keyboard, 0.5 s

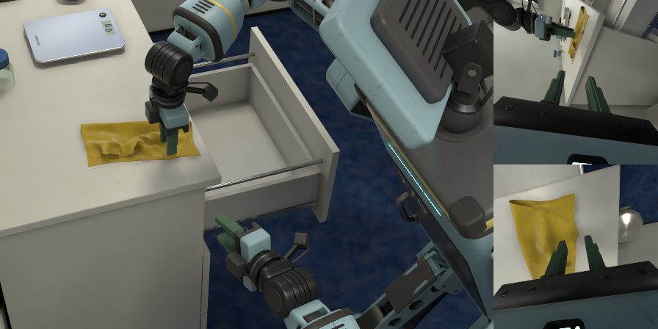R -87 1195 1240, -1 100 0, 38 0 -92, 30. L 32 1165 985, -55 21 81, 12 98 -17, 36. Camera 2064, 5 71 70, 100 -6 0

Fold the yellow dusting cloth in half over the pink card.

R> d9 f29 s2 q6 x8
